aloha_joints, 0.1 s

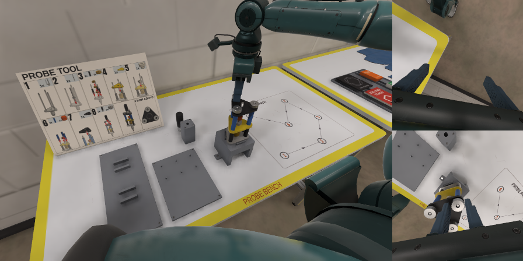R joints 114 62 -113 98 100 -87 161, 463 -346 1042, 0 0 -100, 80 -60 0, 30. L joints 93 96 -99 136 -95 86 -123, 278 360 967, 0 -1 -100, -29 96 -1, 110. Torso joints 427. Base. Head -26 46. Camera 102 -35 1357, 63 -30 -72, -43 -90 0
[1.621, 1.679, -1.729, 2.376, -1.649, 1.496, -2.146, 1.00, 1.987, 1.081, -1.966, 1.706, 1.753, -1.523, 2.802, 0.28, 0.427, 0.000, 0.000, 0.000, -0.450, 0.798]

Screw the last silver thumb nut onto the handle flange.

[1.621, 1.678, -1.729, 2.376, -1.649, 1.496, -2.146, 1.00, 1.981, 1.082, -1.964, 1.707, 1.750, -1.520, 2.776, 0.36, 0.427, 0.000, 0.000, 0.000, -0.450, 0.798]
